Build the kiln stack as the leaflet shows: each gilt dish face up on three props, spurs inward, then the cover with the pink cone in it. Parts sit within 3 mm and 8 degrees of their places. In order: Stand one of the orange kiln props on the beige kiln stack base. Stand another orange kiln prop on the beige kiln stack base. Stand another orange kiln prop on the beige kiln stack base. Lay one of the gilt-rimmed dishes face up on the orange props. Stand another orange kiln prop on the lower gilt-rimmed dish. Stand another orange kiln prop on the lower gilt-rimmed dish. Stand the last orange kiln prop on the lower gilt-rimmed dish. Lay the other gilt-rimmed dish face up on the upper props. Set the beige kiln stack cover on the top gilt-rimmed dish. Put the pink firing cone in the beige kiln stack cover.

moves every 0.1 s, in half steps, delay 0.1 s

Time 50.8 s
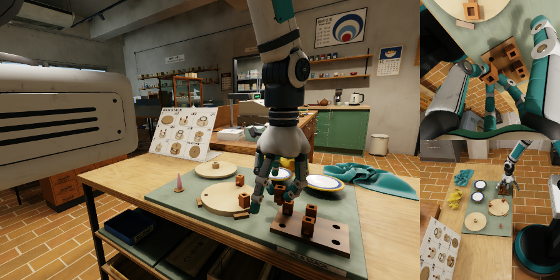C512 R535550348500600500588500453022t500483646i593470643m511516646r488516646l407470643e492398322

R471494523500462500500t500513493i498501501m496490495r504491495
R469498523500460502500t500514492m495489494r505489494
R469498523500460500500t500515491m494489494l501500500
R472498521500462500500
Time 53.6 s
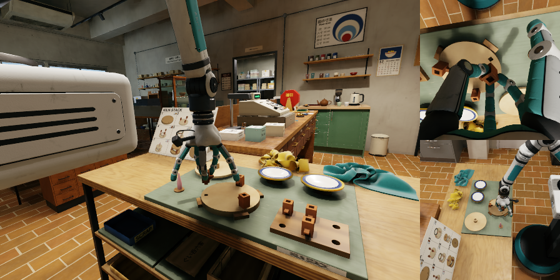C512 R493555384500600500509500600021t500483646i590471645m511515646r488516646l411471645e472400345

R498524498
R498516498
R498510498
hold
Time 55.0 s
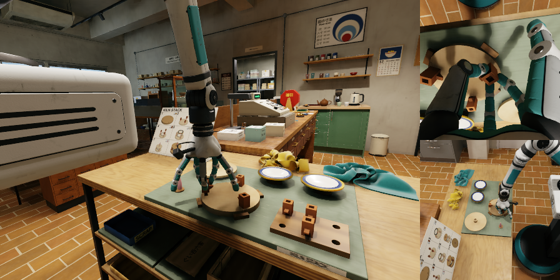C512 R493561384500600501507500600021t500483646i590471645m511515646r488515645l411471645e474405349

hold
R501500496500502500500
hold
hold
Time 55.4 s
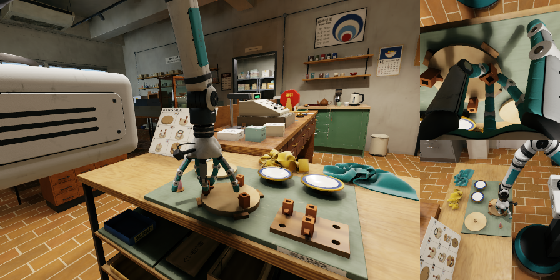C512 R493562384500600500510500600021t500483646i590471645m511515646r488515645l411471645e475406349

hold
R499496496
hold
R499498496
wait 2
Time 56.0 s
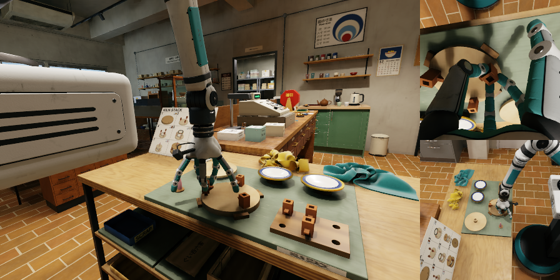C512 R493562384500600500510500600021t500483646i590471645m511515646r488515645l411471645e474405349

hold
R500500498
R500504498
R500504498
R500504498m497488494r503488495
R500504498
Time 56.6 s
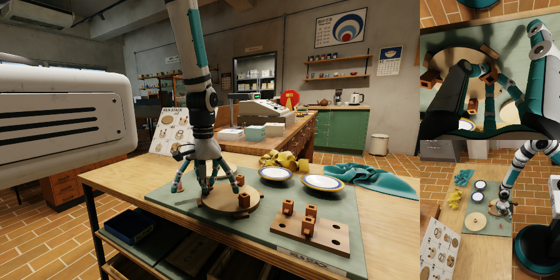C512 R493563384500600500510500600021t500483646i590471645m511515646r488515645l411471645e475406350

R500506498
R500506498
hold
R500500498
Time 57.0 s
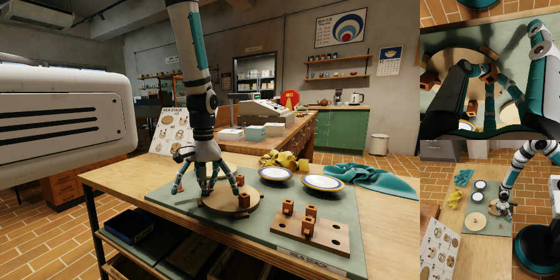C512 R493565384500600500510500600021t500483646i590471645m511515646r488515646l411471645e475407350

R501502496
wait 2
R500500498t500511494m497491496r503491496
R500498498t500504498m499497499r501497499
Rt500499500m500501500r500501500
R500498498
Rm501501500r499501500
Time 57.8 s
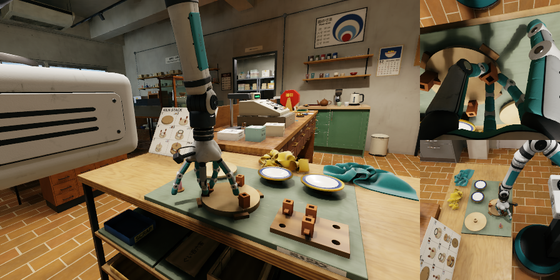C512 R493565384500600500510500600023t500481647i590471645m511516646r488516646l411471645e475407351

Rt500500499
Rt500498500m503502500r498502500
Rt500492500i508497496m505505500r496505500l492497496
Rt500488500i513496492m506508500r494508500l487496492
Rt500488500i513496492m507510500r493510500l487496492
Rt500489500i513496491m507510500r493510500l488496492
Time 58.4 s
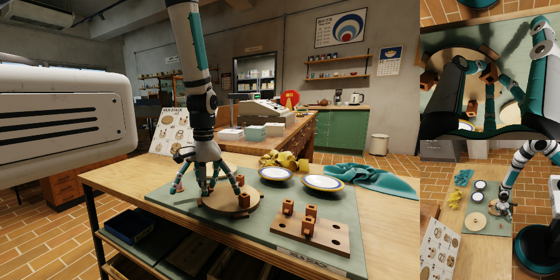C512 R493565384500600500510500600037t500473647i596469642m516521646r484521646l405469642e475407351

Rt500490500i510497493m507510500r493510500l491497494
Rt500489500i508497493m507510500r493510500l493498494
Rt500489500m507510500r493510500l494498495
Rt500489500i502499498m507510500r493510500
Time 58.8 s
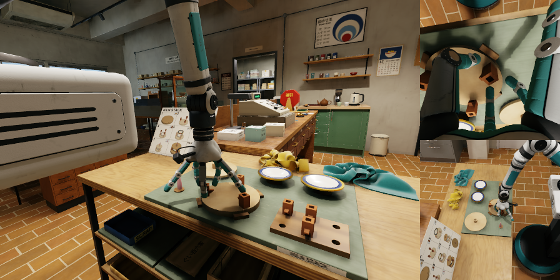C512 R493565384500600500510500600066t500459647i611464631m524533646r476533646l392465633e475407351

R501492496t500489500i502499498m507510500r493510500
R501484496t500489500m507510500r493510500l499500499
R501476496t500489500i503499497m507510500r493510500
R501470496t500489500m507509500r493509500
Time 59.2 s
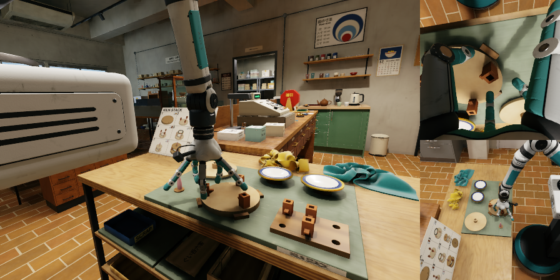C512 R493563384500600500510500600095t500445647i610464632m533545646r467545646l388464630e475406350

R510460500500502500500t500489500m507509500r493509500
R520452504500504500500t500489500i503499497m507509500r493509500
R538458513500508500500t500489500m506509500r493509500
R557474520500514500500t500491500m505508500r495508500
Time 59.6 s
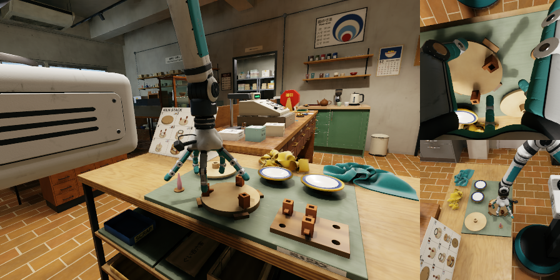C512 R494557384500600500511500599120t500432647i611464631m540555646r460555647l388464629e473401345

R570488527500516500500m503505500r497504500
R574494529500518500500
R574496529500518500500
R575498526500516500500
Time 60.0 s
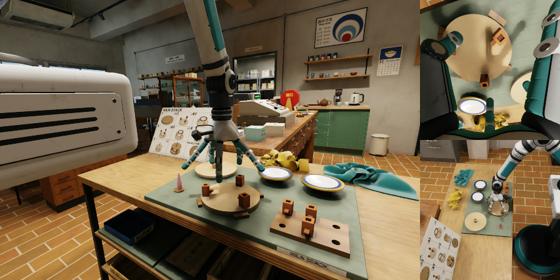C512 R509552391500600500522500597140t500422647i611464631m546563647r454563647l388464629e478403344

R577500526500516498500
R576500530500518498500
R576498532500518500500
R576498532500516500500
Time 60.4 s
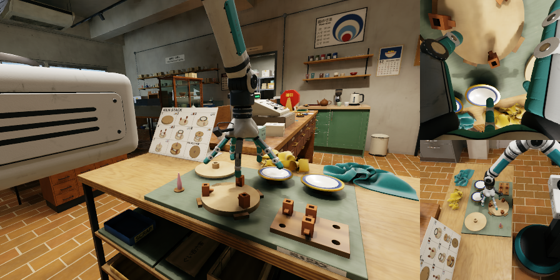C512 R525552397500600500535500594141t500422647i611464631m546563647r454563647l388464629e486410346

R574498529500516498500
R570498529502516498500
R566500526502516498500
R563504523500516500500
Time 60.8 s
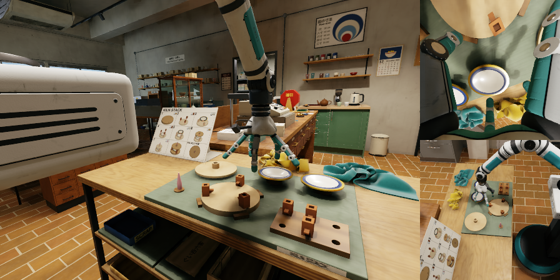C512 R541552405500600500546500589141t500422647i611464631m546563647r454563647l388464629e492419349

R553510520500514500500
R545516512500510498500
R527518507
R510518502
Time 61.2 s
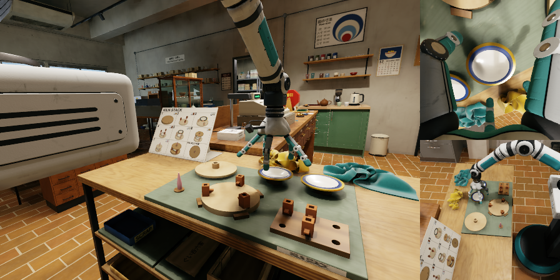C512 R552554409499600500554501584141t500422647i611464631m546563647r454563647l388464629e498429351

R502512500
R500504498502502500500
hold
R498498498500500500500
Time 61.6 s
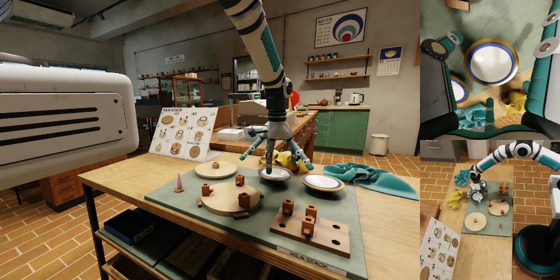C512 R554557410500600500555500583141t500422647i611464631m546563647r454563647l388464629e499432351

hold
hold
R500500498
R502504500
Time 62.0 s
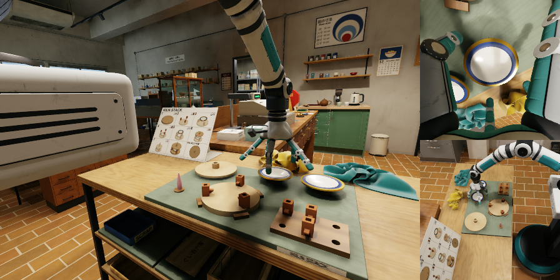C512 R554557410500600500555500583141t500422647i611464631m546563647r454563647l388464629e499432351

R502512502
R500518502
R498522500
R498522500
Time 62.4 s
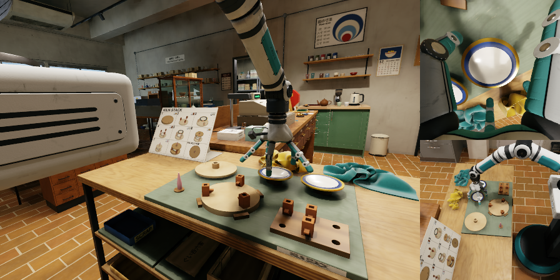C512 R555560411500600500555500583141t500422647i611464631m546563647r454563647l388464629e500434352

R498520500
R500518500
R500512500
R500510498
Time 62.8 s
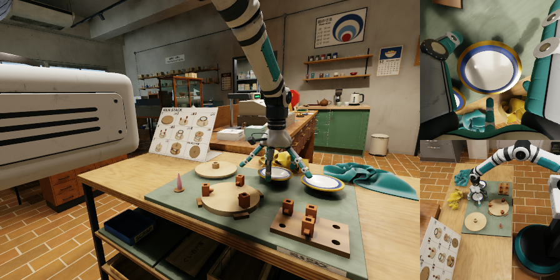C512 R555564411500600500555500583141t500422647i611464631m546563647r454563647l388464629e500437353

hold
hold
hold
hold
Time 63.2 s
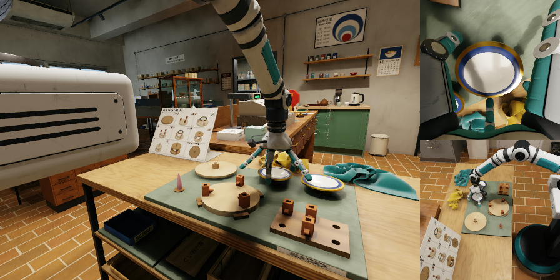C512 R555566411500600500555500583141t500422647i611464631m546563647r454563647l388464629e501439353

R499500496t500504500i502500498m499498500r502498500
R499500494t500506500m497496500r503496500
Rm497496500
R501498496i502499498m497496500r503496500
Rm497496500r503496500
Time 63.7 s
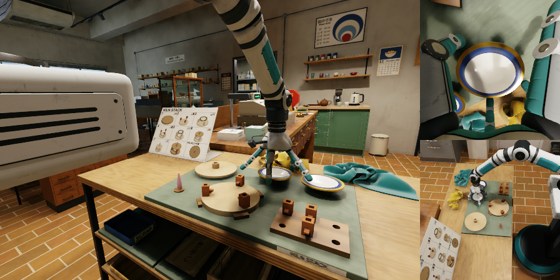C512 R555566411500600500555500583130t500428647i610464632m543559647r457559647l388464629e501438353

Rt500501500m497496500r503496500
Rt500502500m497496500r503496500
Rt500503500m497496500r503496500
Rt500503500m497496500r503496500
Rt500504500m497496500r503496500
Rt500504500m500501500r503496500
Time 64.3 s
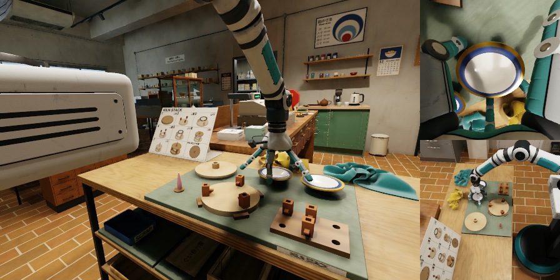C512 R555566411500600500555500583119t500431647i611464631m539554646r461553647l388464629e501439353

Rt500504500m501501500r501500500
Rt500499500i502499498m499498500r501499500l499499498
Rt500499500m498498500
Rl500500499
Ri502500498l501500501
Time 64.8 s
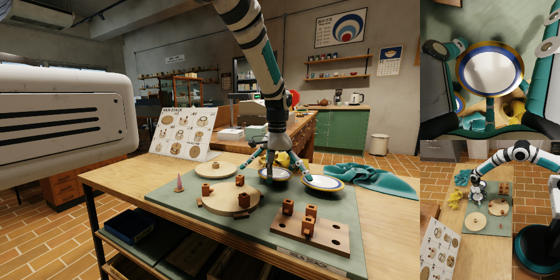C512 R555566411500600500555500583116t500432647i613463629m539553646r462552646l388463629e501439353

Ri502500498m499499500
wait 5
R500494498
R500488498
R500482498
R498476498
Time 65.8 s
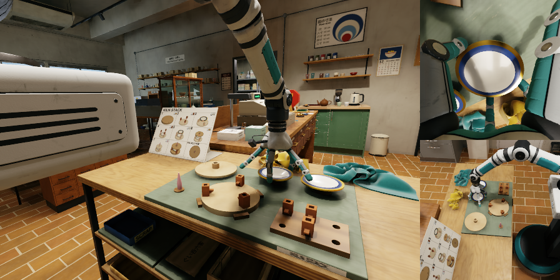C512 R555566411500600500555500583116t500431647i613464629m538553646r462552646l388463629e501438353

R498468498i502499498
R496462497
R482460489
R464462475i502499498
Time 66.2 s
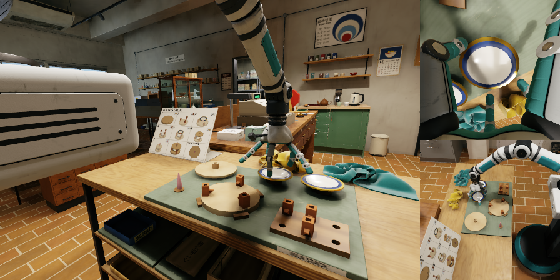C512 R555559410500600500555500583115t500432647i614463628m538552646r463551646l388463629e500433352

R451472465i502499498
R446486460
R444496462i502499498
R444500464i502500498
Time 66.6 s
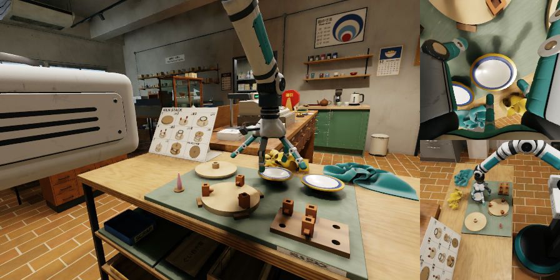C512 R545554404500600500556500583115t500432647i616462626m538552646r463551646l388463629e495422349

R442500461i502500498
R440500459i502500498
R440498461i502499498
R442498463i502499498
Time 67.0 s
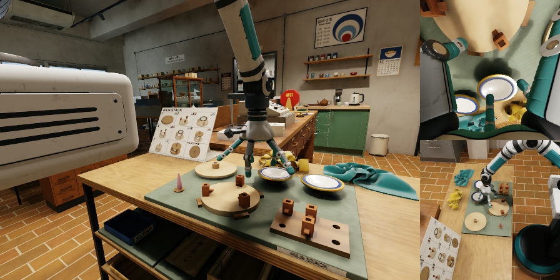C512 R533554396500600500556500583115t500432647i618462624m538552646r463551646l388463629e490413346

R444498464i502499498
R444498464
R446500464
R451502465
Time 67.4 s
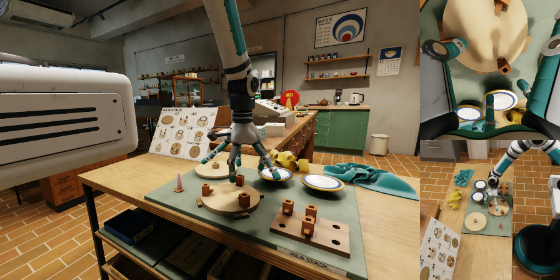C512 R521554388500600500556500583115t500432647i619461622m538552646r463551646l388463629e485407344

R461508471
R471514481
R486516489
R495514495
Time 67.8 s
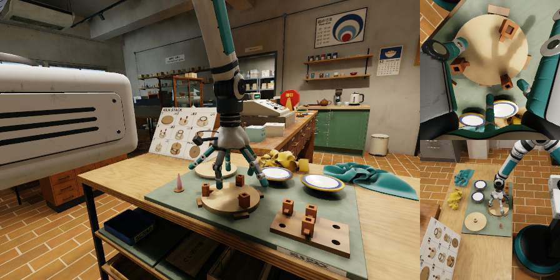C512 R512556383500600500556500583115t500432647i619461623m538552646r463551646l388463629e482404343

R500508498
hold
hold
hold
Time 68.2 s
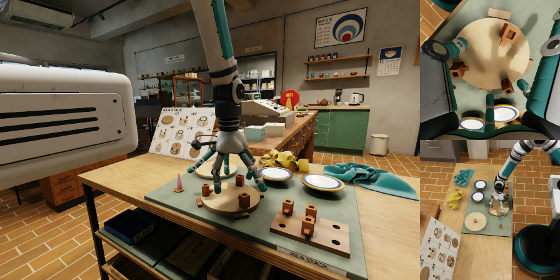C512 R511558382500600500555500583115t500432647i618461623m538552646r463551646l388463629e482406344

R504490499i495502506m502503500r497504500
R508482501t500496500m504506500r495507500
R517480509t500493500m506509500r494509500
R527484517t500491500m507509500r494509500
